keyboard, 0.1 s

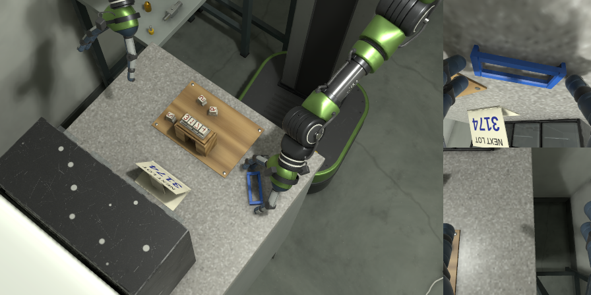R -286 1154 731, -39 78 -50, -83 -6 56, 126, tips 0 -75 146, 12 74 147, -12 74 147. L 80 1304 449, -51 86 -3, 16 6 -98, 100, tips 0 59 146, 12 -58 146, -12 -58 147. Camera 1324, 0 92 39, 100 0 0

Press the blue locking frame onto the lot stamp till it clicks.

-
